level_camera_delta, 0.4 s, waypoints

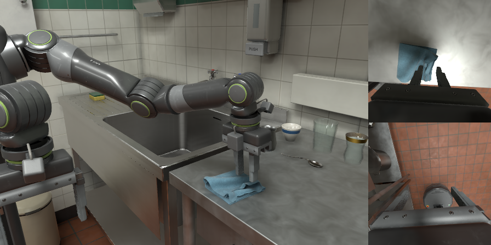R -240 315 402, 0 100 0, -81 0 -59, 110. L 143 348 628, 7 100 2, 59 -2 -81, 34. Camera 1307, -1 32 95, 100 3 0

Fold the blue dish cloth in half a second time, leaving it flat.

R500500500500500500500 L496541510499508499496
